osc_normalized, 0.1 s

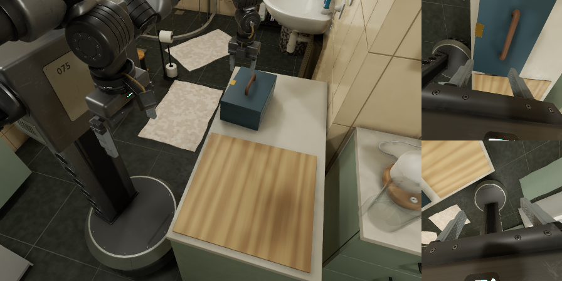R 371 -109 460, 0 0 -100, 0 -100 0, 110. L 346 495 231, 0 1 -100, 99 12 0, 70. Camera 692 -347 868, -32 56 -77, 86 51 0

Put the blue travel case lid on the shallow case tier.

[0.000, 0.000, 0.000, 0.000, 0.000, 0.000, -1.00, -0.029, -0.063, 0.023, 0.000, 0.000, 0.000, -0.28]
